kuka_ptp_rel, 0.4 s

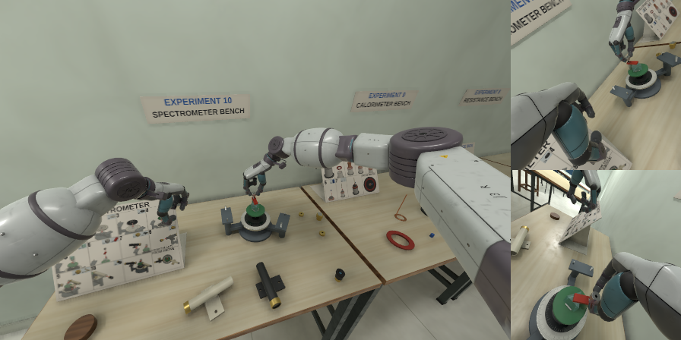R joints 107 33 -111 70 134 -53 -60, 804 -108 1066, -1 0 -100, 16 99 -1, 6, tips 22 41 153, 23 78 154, 9 56 79. L joints 62 53 -45 120 55 -80 34, 642 196 1117, 1 0 -100, -94 34 -1, 18, tips 24 -31 133, 25 -86 135, 9 -54 93. Torso joints 551. Base. Head -9 29. Camera 141 -14 1558, 87 -13 -48, -15 -99 0

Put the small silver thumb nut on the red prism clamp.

R: PTP_REL {A1 -0.77, A2 -0.04, A3 0.22, A4 -0.18, A5 -0.33, A6 0.34, A7 -0.25}
R: GRIP(0.0)
L: GRIP(18.4)
